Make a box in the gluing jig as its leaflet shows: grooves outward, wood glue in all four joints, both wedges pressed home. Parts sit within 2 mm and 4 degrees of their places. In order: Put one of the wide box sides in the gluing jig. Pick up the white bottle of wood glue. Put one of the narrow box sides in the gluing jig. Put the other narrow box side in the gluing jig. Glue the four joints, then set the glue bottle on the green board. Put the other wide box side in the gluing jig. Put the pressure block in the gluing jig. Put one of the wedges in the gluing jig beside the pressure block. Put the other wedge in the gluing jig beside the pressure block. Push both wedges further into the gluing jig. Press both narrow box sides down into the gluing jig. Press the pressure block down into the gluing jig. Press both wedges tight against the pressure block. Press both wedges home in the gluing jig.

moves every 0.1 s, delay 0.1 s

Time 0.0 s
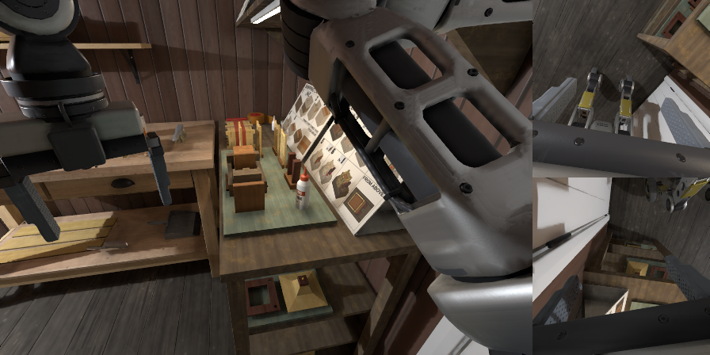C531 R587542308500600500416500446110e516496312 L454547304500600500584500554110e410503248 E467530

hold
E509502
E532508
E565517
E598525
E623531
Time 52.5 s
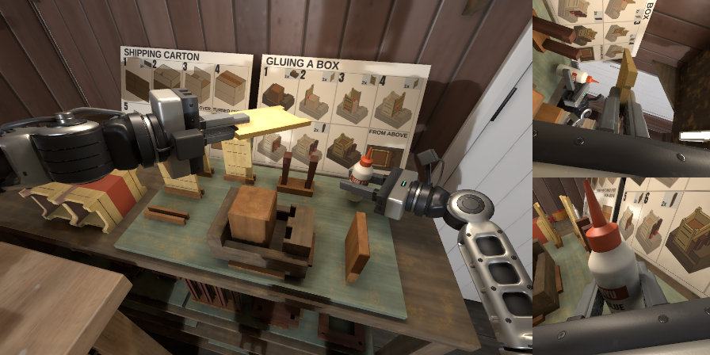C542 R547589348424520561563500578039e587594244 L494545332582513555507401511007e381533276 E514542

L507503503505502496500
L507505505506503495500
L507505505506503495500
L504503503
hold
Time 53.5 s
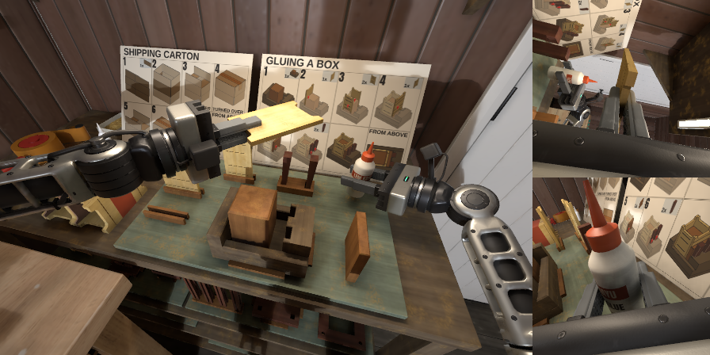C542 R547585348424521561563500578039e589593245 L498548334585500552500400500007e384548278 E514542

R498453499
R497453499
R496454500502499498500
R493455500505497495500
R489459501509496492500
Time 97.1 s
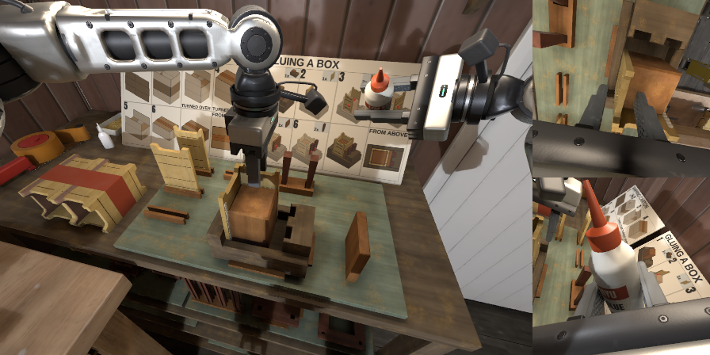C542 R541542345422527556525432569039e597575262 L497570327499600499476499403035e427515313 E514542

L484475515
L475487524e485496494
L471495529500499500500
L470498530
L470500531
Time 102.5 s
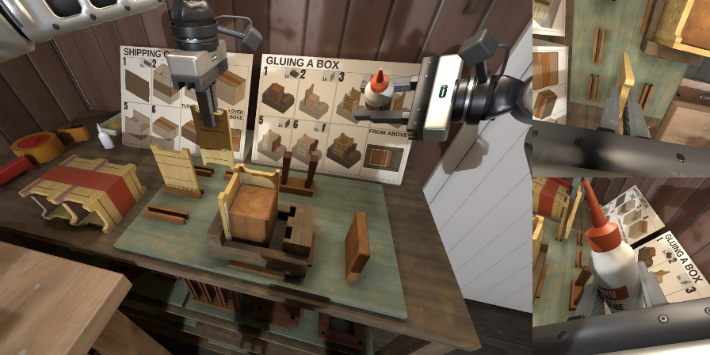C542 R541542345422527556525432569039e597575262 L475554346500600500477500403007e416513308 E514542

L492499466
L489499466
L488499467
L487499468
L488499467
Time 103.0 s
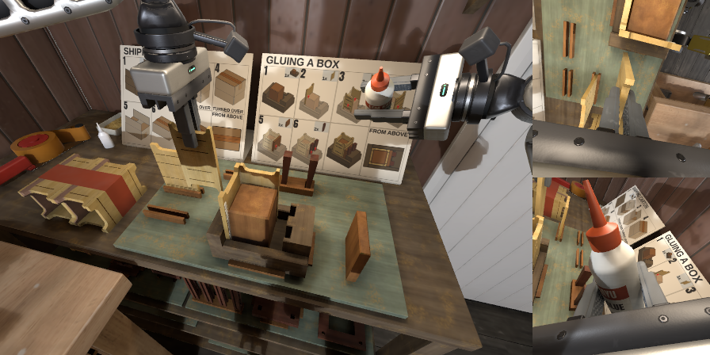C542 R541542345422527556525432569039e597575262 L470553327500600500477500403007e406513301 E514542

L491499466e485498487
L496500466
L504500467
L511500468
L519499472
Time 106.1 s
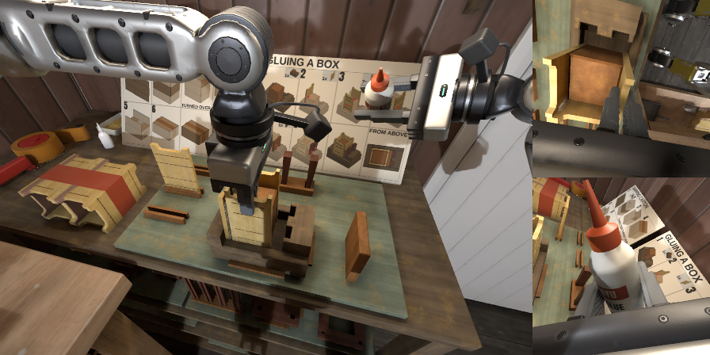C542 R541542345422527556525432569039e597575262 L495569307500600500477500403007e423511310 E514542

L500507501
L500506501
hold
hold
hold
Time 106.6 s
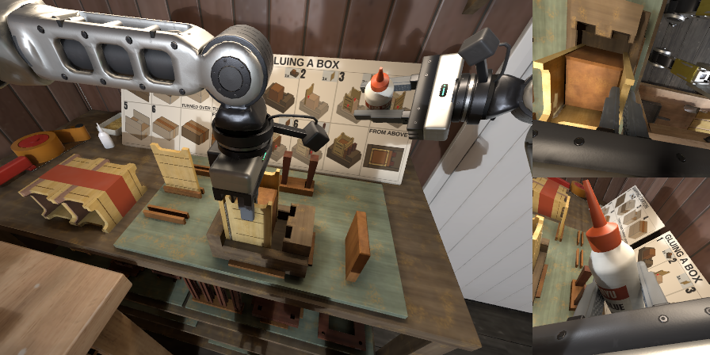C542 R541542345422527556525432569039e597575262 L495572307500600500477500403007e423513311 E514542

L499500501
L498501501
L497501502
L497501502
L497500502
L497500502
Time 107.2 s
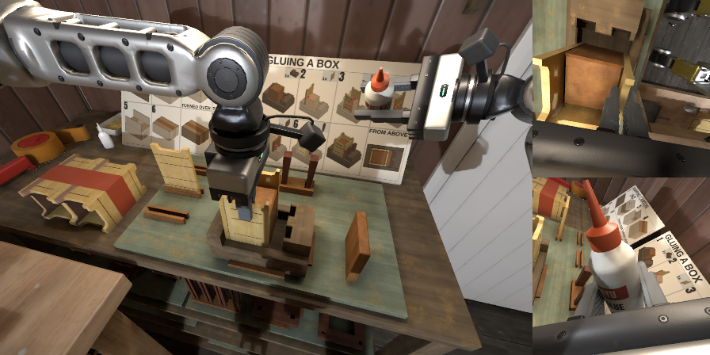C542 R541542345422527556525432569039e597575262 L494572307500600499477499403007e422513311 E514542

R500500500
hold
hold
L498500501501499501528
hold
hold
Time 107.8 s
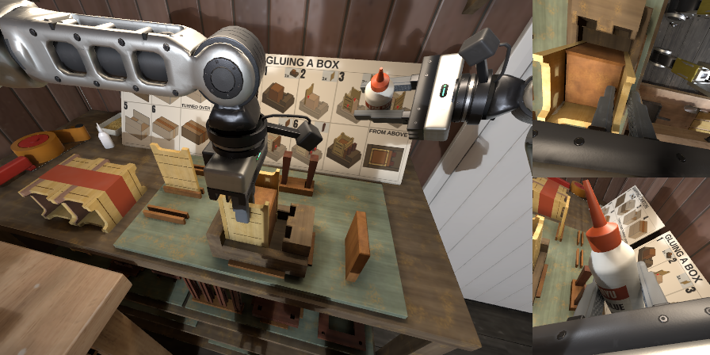C542 R541542345422527556525432569039e597575262 L493572308500600500478500403033e421513310 E514542

L500500500
hold
hold
L500491500
L500481500
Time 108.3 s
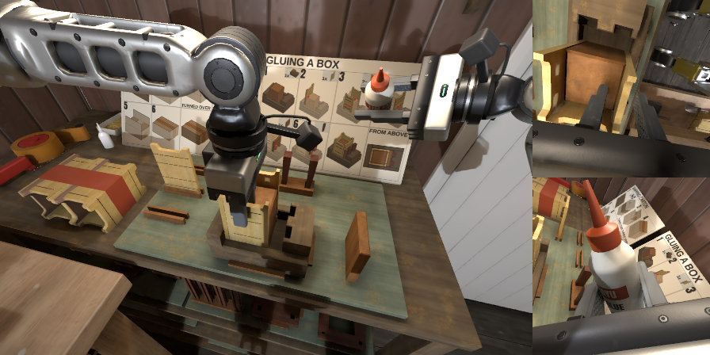C542 R541542345422527556525432569039e597575262 L493572308499600500478500403035e421513310 E514542

L498471501
L493467504
L483475513e484492490
L473487522
L468494526
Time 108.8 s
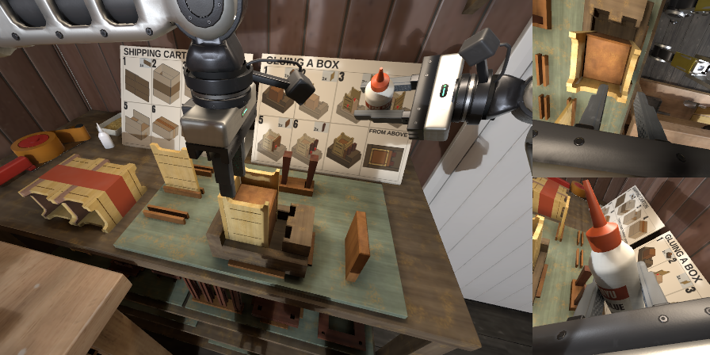C542 R541542345422527556525432569039e597575262 L488558312500600500478500403035e417509307 E514542

L467497527
L469499528
L470501529
L470503530500501500500e486506491
L470504530
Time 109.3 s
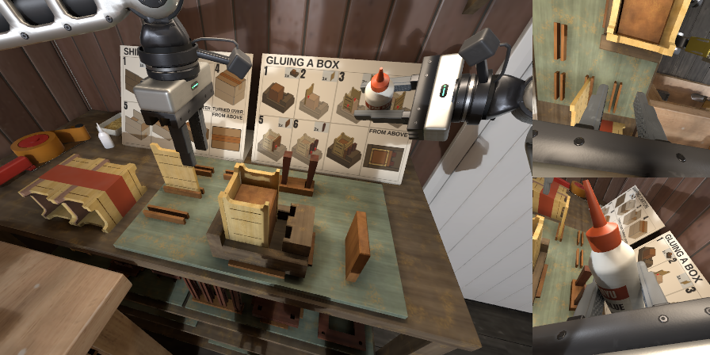C542 R541542345422527556525432569039e597575262 L470557327500600500477500403035e405514301 E514542

L471505530
L472508530
L472511530
L474512529
L480511524
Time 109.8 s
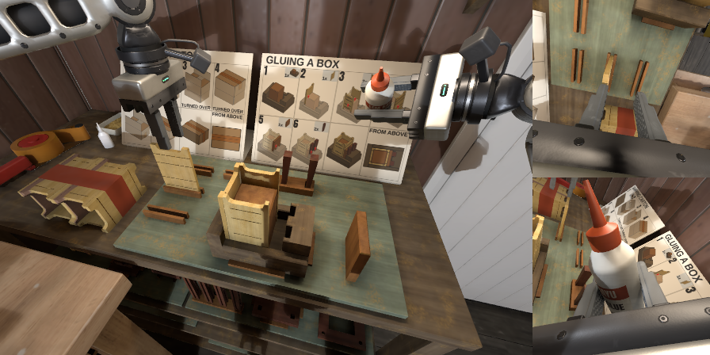C542 R541542345422527556525432569039e597575262 L454562343500600499477499403035e400518298 E514542

L486509517
L493505509e501498501
hold
hold
hold
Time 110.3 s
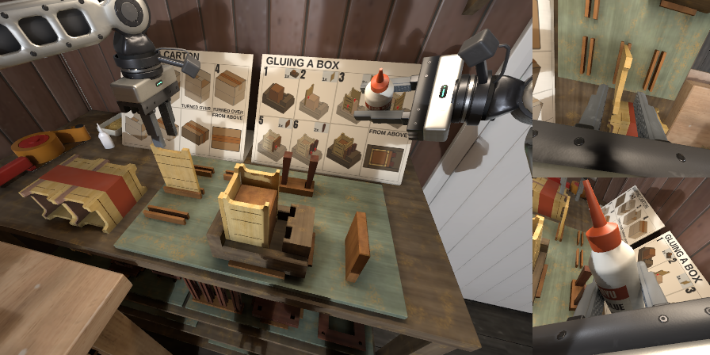C542 R541542345422527556525432569039e597575262 L449565350500600500477500403035e399519298 E514542

L500505500
L501511500
L501515499
L500516500500499500500
L500518500
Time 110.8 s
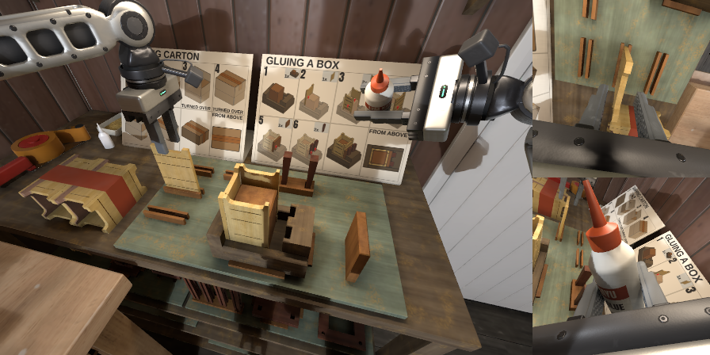C542 R541543345422527556525432569039e597575262 L450570349500600500477500403035e399521298 E514542

L500517500
L500515499
L501512500
L500507500
L500502500
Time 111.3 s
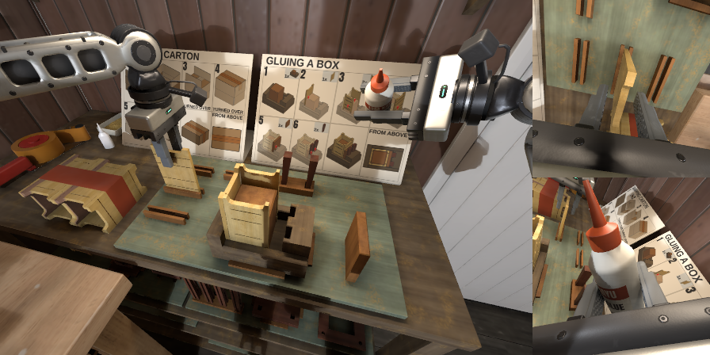C542 R541542345422527556525432569039e597575262 L450578349500600500477500403035e399524298 E514542

hold
hold
L500500500500500500465
hold
hold
hold
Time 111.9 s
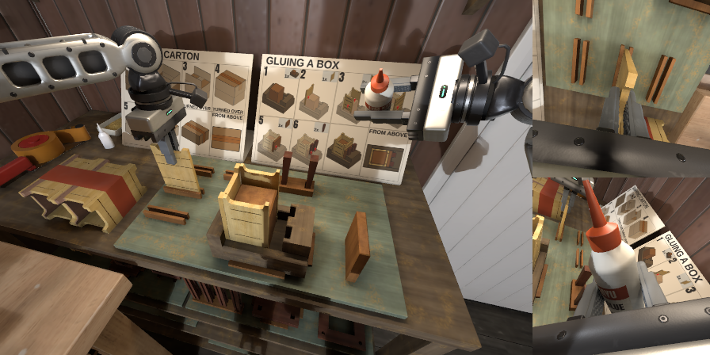C542 R541542345422527556525432569039e597575262 L450578349500600500477500403007e399524298 E514542

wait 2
L500489500
L501478500
L505470500504503499500
L508467500508506498500
L511471501512507497500e494490492
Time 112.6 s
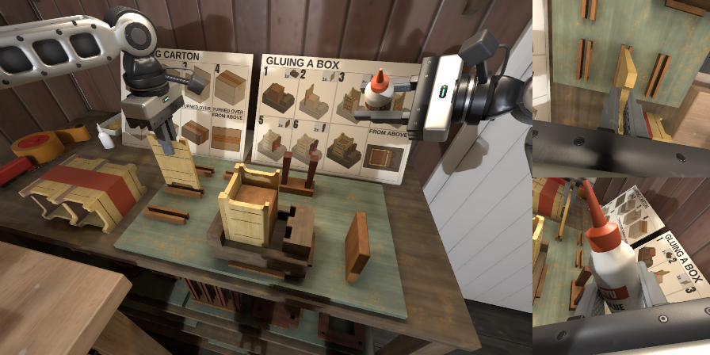C542 R541543345422527556525432569039e597575262 L451570349500600502476502403007e399522298 E514542

L513479501513508496500
L514485501514509495500
L515487501514510494500
L515488501513510494500
L515488500513509493500
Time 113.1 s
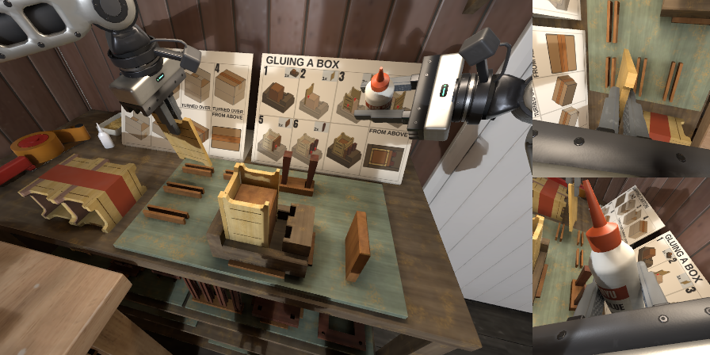C542 R541542345422527556525432569039e597575262 L458559350511596526462528412007e395519294 E514542

L516488499514508492500
L516488498513508492500
L517488497513508492500
L517488497513508491500
L517488496513508491500
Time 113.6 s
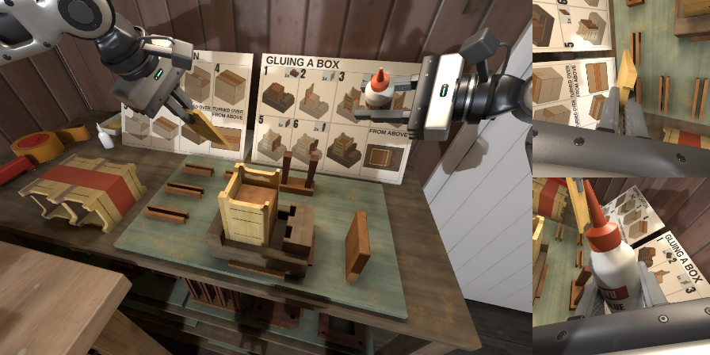C542 R541542345422527556525432569039e597575262 L467552349529584546455554429007e390522289 E514542

L518488495513508491500
L518489494512508490500
L517489494512507489500
L517491494512507489500
L518493494511508489500
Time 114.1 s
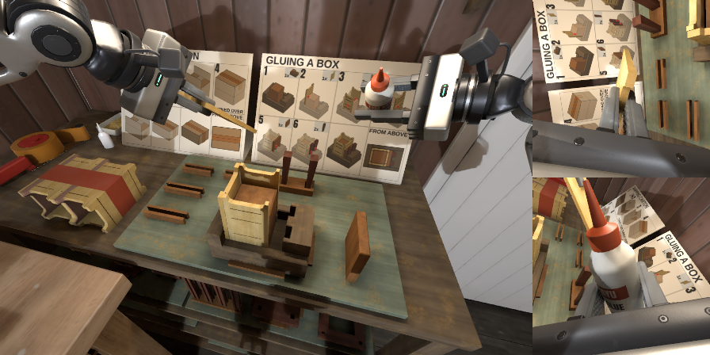C542 R541542345422527556525432569039e597575262 L476546347550564558458577451007e385525283 E514542

L518494494511507489500
L517495494511507488500
L517496493511507488500
L517497493511507488500
L517497494510507487500
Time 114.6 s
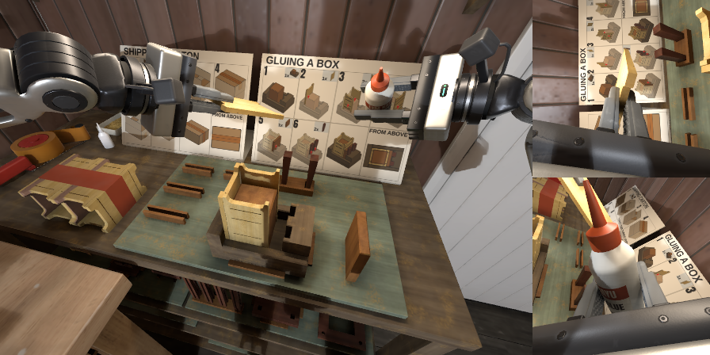C542 R541542345422527556525432569039e597575262 L485543344568541561470591472007e383529279 E514542

L517497493509507487500
L517497493509507488500
L516498493509507488500
L512499494507505489500
L509499495505504492500
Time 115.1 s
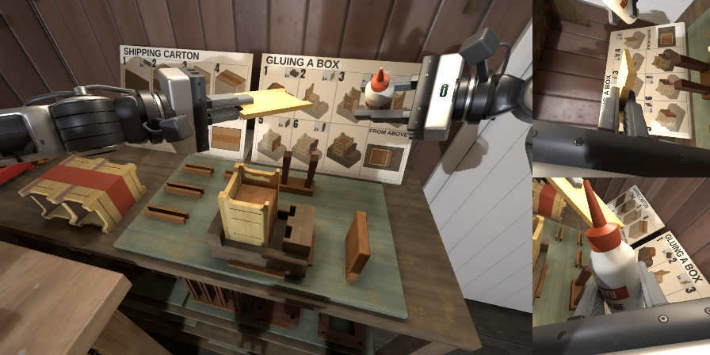C542 R541542345422527556525432569039e597575262 L495541340583510555492600494007e384536280 E514542

L504499498503502495500
hold
hold
L500499500501500500500
hold
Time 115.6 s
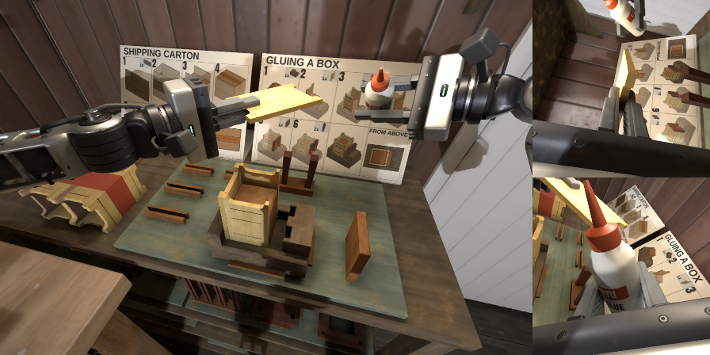C542 R541542345422527556525432569039e597575262 L497541339585500552500600499007e385542281 E514542

hold
R493493503503499498500 L500500500
R485486506506498496500
R477478510509496492500
R472473514512495490500 L500500500
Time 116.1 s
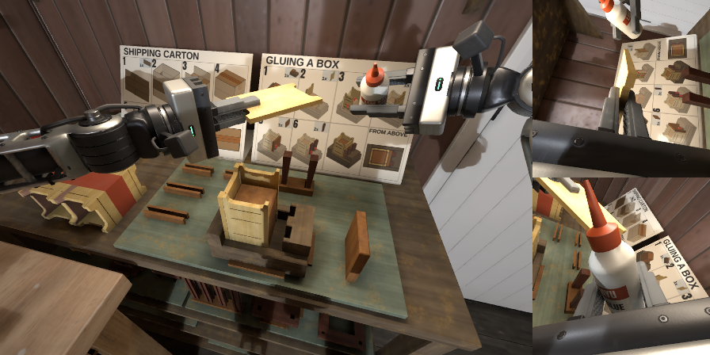C542 R538539347422527556522428566039e596573265 L498541339585500552500600500007e385542281 E514542

R472474515514495489500
R474479515514495489500
R478483516514495489500
R480487517514495489500
R482489519514494489500
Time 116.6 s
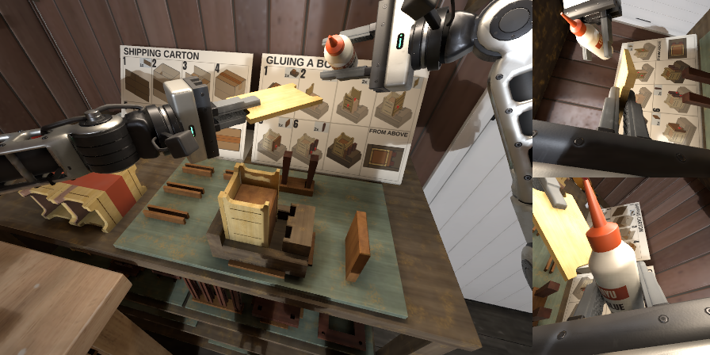C542 R524527355422530555500412547039e588561278 L498541339585500552500600500007e385542281 E514542

R484489520513494489500
R486489521513494489500
R486490521513494489500
R487491521514494490500
R487492520514494490500
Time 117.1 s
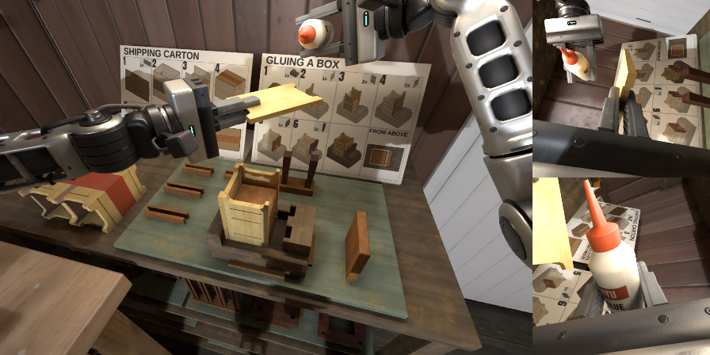C542 R515522366422532553476405522039e580550285 L498541339585500552500600500007e385542281 E514542

R488494518513494489500
R488494517513493489500
R488495514513493489500
R487496511514494489500
R487497508514494490500
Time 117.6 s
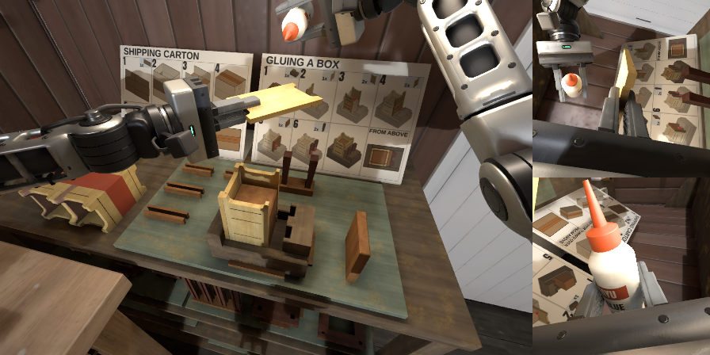C542 R508518376422535552456410494039e570539290 L498541339585500552500600500007e385542281 E514542

R486497505513493490500
R484499500513493490500
R482500496514493490500
R482502494514494490500
R480502492514494490500
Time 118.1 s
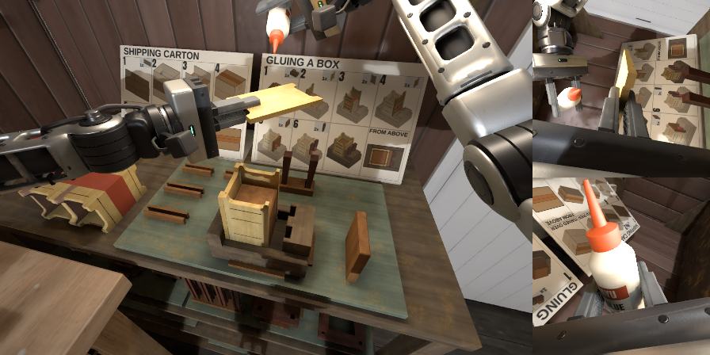C542 R500518377422536551443426465039e564535291 L498541339585500552500600500007e385542281 E514542

R477503489514493490500
R476503487514493490500
R476504486514493490500
R475505483513493491500
R473506480513493491500
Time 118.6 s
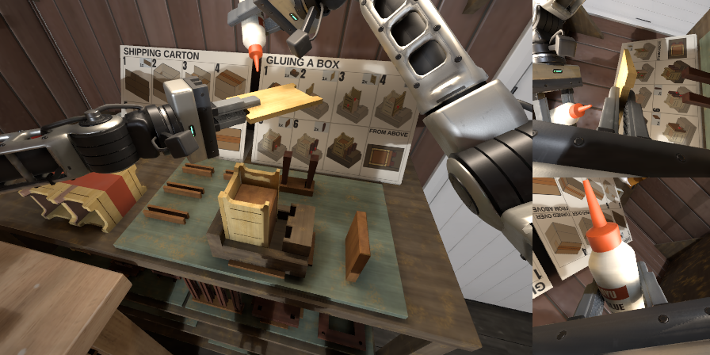C542 R487519371423537551437450441039e562538291 L498541339585500552500600500007e385542281 E514542

R474506479514493490500e500505499
R479506482511495492500
R486505486508496495500
R492502492
R497500498501499499500
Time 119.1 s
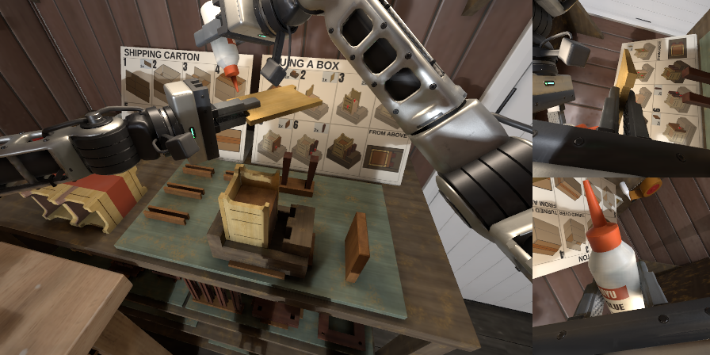C542 R475523362423538551438475426039e561542291 L498542339585500552500600500007e385543281 E514542

hold
hold
R500502500
R500503500500501500500
R500503500
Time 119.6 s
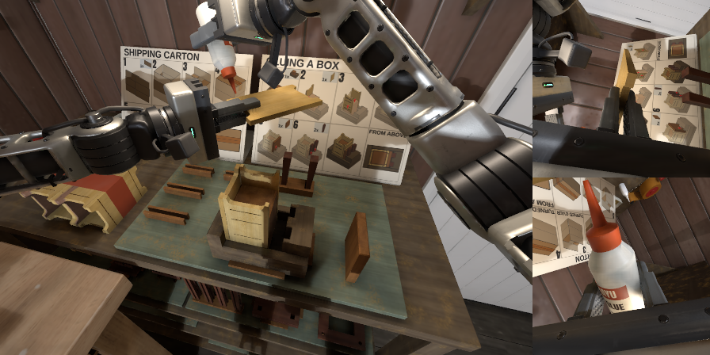C542 R474524361423538551439476425039e561542291 L498542339585500552500600500007e385543281 E514542

hold
hold
hold
R502500501500500500506
R504500503
R506500504
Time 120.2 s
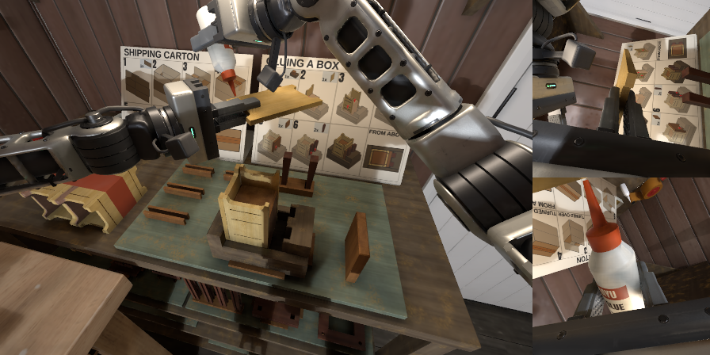C542 R475525361423538551438476425039e561543291 L498542339585500552500600500007e385543281 E514542

R506500503
R506500503
R505500503
R505500503
R505499503
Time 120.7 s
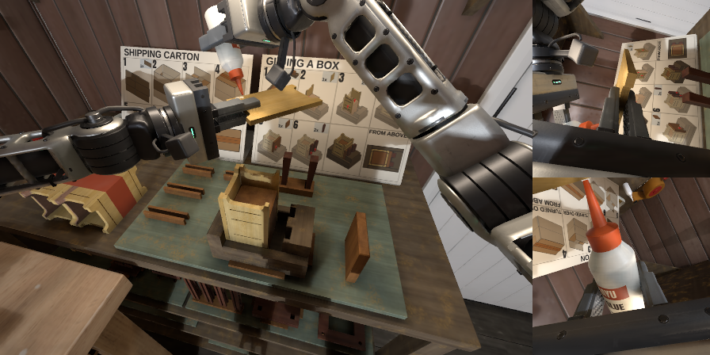C542 R478525363423538551438476425039e562543291 L498542339585500552500600500007e385543281 E514542

R506499503
R505499503
R505500503
R505500502
R505500503
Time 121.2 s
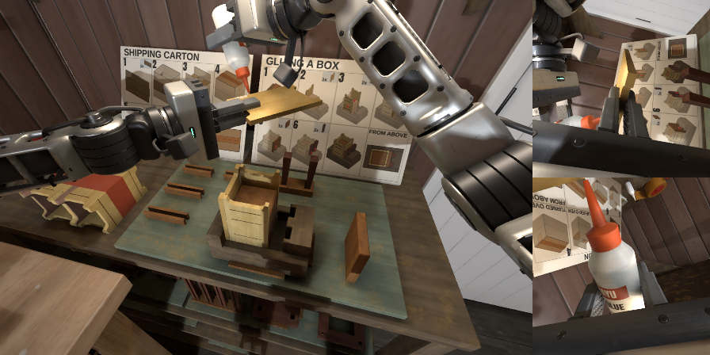C542 R480525365423538551438476425039e563542291 L498542339585500552500600500007e385543281 E514542

R505499503
R505499503
R505499503
R505500503
R505500503
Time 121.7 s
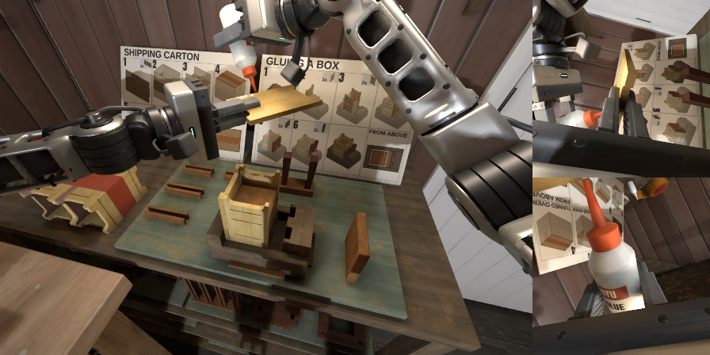C542 R483524366423538551438476425039e564542291 L498542339585500552500600500007e385543281 E514542

R506500503
R506500503
R505500503
R505500503
R505500503
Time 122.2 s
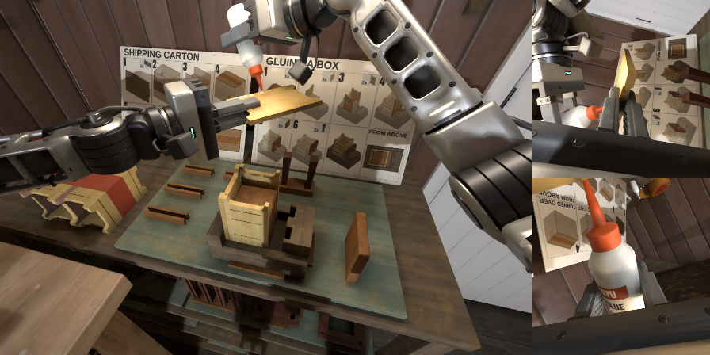C542 R486525368423538551438476425039e565542290 L498542339585500552500600500007e385543281 E514542

R506500503
R505499503
R505499503
R505500502
R505500503
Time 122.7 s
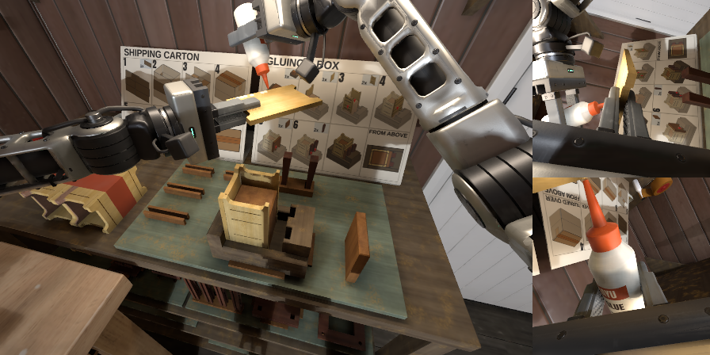C542 R489525370423538551438476425039e565542290 L498542339585500552500600500007e385543281 E514542

R505500503
R505499502
R505499502
R505499503
R505500503
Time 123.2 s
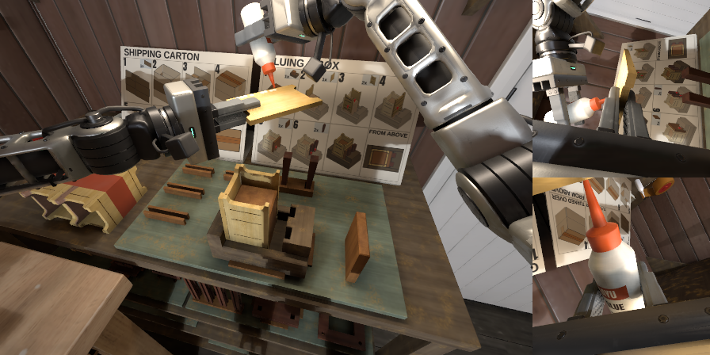C542 R492525371423538551438476425039e566541290 L498542339585500552500600500007e385543281 E514542

R506500503
R506500503
R505499503
R505499503
R505500503
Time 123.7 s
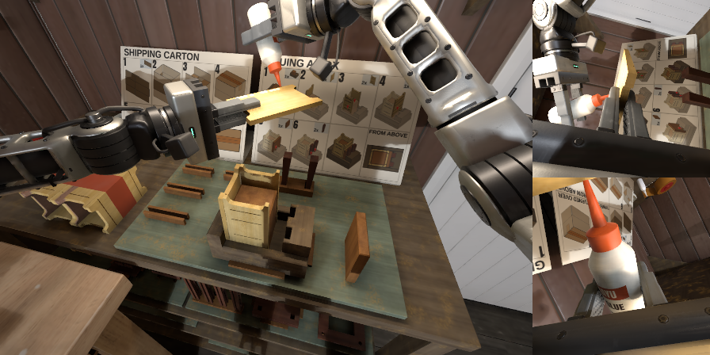C542 R495525373423538551438476425039e567541290 L498542339585500552500600500007e385543281 E514542

R506500503
R505500503
hold
R501500500
hold
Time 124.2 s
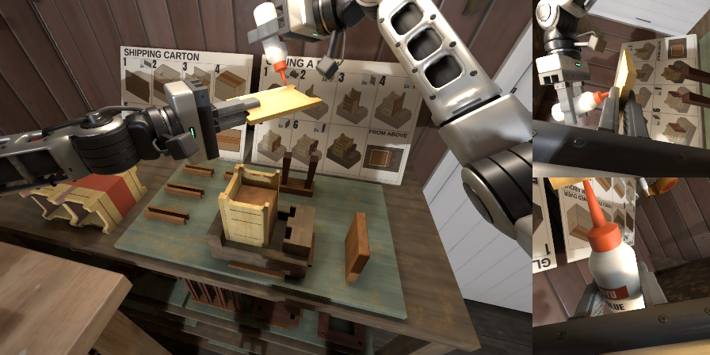C542 R497525375423538551438476425039e567540290 L498542339585500552500600500007e385543281 E514542

hold
R500499500500500500508
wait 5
R501498495
R502496489
R503496483
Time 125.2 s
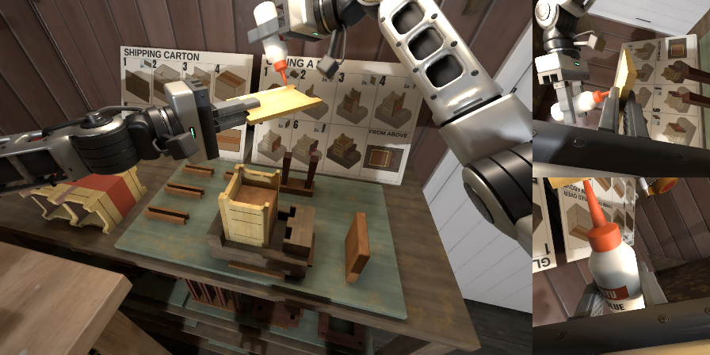C542 R497524374423538551438476425039e568541290 L498542339585500552500600500007e385543281 E514542

R504497479
R508499478
R512500479500499500500
R514500481e521508492
R515501483
